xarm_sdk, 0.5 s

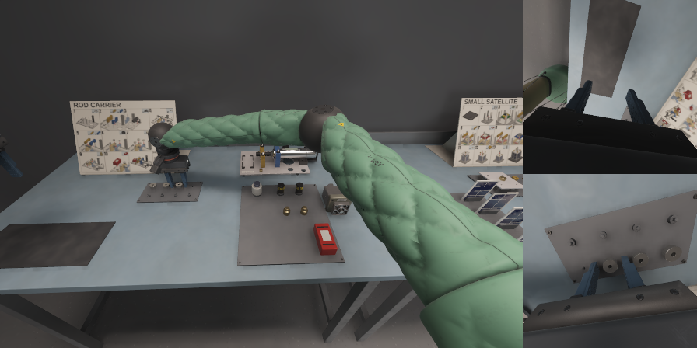R 749 326 16, 0 0 -100, -4 100 0, 41. L 527 638 215, 0 0 -100, 100 6 0, 62. Base. Head 0 38. Camera 148 9 540, 79 -1 -62, 0 -100 1
right.set_servo_cartesian([748.7, 326.4, 16.5, 179.9, 0.2, -177.4])
right.set_gripper_position(319)
left.set_servo_cartesian([526.9, 637.8, 215.2, -180.0, 0.2, 93.3])
left.set_gripper_position(476)
base.move(0.0, 0.0, 0.0)
head.move(-0.1, 37.7)

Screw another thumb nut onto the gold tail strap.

right.set_servo_cartesian([748.6, 326.3, 16.6, 180.0, 0.2, -177.4])
right.set_gripper_position(10)
left.set_servo_cartesian([527.1, 638.1, 215.0, -180.0, 0.2, 93.3])
